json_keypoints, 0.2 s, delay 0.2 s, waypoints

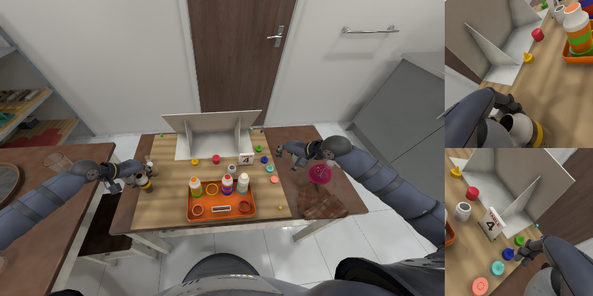R 480 -300 152, 0 0 -100, 92 39 0, 60, tips 15 9 124, 24 84 126, 7 84 125, -10 40 66, -21 39 59. L 483 297 91, -1 1 -100, -76 65 1, 38, tips 15 -19 124, 24 -73 125, 6 -71 125, -10 -40 61, -20 -39 55. Base. Camera 127 -7 702, 63 -6 -77, -9 -100 0
{"right": {"points": [480.1, -300.4, 271.9, 442.7, -315.9, 152.0, 516.8, -284.6, 151.8], "thumb": [15.2, 8.7, 124.4], "index": [24.3, 84.0, 125.8], "middle": [6.5, 84.3, 125.5], "ring": [-9.8, 40.2, 66.1], "little": [-21.1, 38.9, 59.5]}, "left": {"points": [483.4, 296.4, 211.3, 460.5, 315.9, 91.6, 504.6, 278.6, 91.1], "thumb": [15.4, -19.2, 124.3], "index": [24.0, -73.0, 125.3], "middle": [6.0, -70.9, 125.5], "ring": [-9.5, -40.0, 60.7], "little": [-20.4, -39.1, 54.7]}, "base": [0.0, 0.0, 0.000]}

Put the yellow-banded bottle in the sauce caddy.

{"right": {"points": [480.0, -300.5, 271.9, 442.1, -316.2, 152.0, 517.3, -284.4, 151.8], "thumb": [15.2, 7.9, 124.4], "index": [24.2, 84.7, 125.8], "middle": [6.5, 84.5, 125.5], "ring": [-9.9, 40.5, 65.5], "little": [-20.9, 38.9, 59.5]}, "left": {"points": [477.4, 250.1, 267.7, 460.1, 264.9, 147.9, 493.2, 237.0, 147.5], "thumb": [16.4, -40.0, 119.3], "index": [23.0, -61.7, 123.2], "middle": [6.0, -61.9, 122.4], "ring": [-9.5, -40.0, 57.7], "little": [-20.9, -40.2, 51.5]}, "base": [0.1, 0.0, 0.001]}
